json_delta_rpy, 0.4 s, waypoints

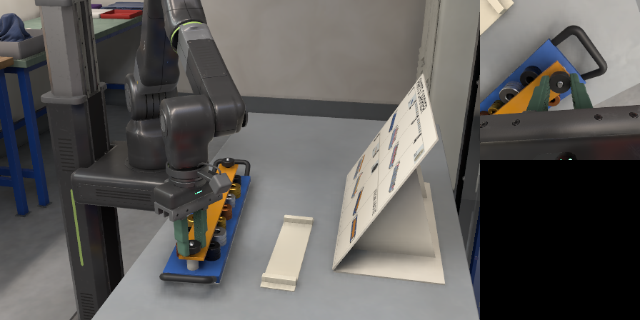R 333 -509 71, 0 0 -100, -50 -87 0, 28. Base. Camera 629 -1321 584, -23 89 -38, 97 24 -1

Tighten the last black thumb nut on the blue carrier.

{"arm": {"position": {"x": -0.2, "y": 0.2, "z": 0.1}, "rotation": {"roll": 0.1, "pitch": 0.0, "yaw": -8.3}, "grip": 0.39}}
